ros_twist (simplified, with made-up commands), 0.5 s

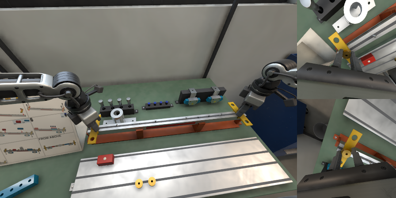R 388 -461 110, 0 0 -100, -64 77 0, 33. L 388 179 110, 0 0 -100, -74 -68 0, 23. Base. Head -7 46. Camera 120 -10 517, 69 -8 -72, -12 -99 0

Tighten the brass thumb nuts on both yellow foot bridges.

right_twist: {linear: {x: 0.000, y: 0.000, z: 0.000}, angular: {x: 0.00, y: 0.00, z: 0.00}}
right_gripper: {position: 0.033}
left_twist: {linear: {x: 0.000, y: 0.000, z: 0.000}, angular: {x: 0.00, y: 0.00, z: 0.22}}
left_gripper: {position: 0.038}
cmd_vel: {linear: {x: 0.000, y: 0.000}, angular: {z: 0.000}}
head: {pan: 0.00, tilt: 0.00}
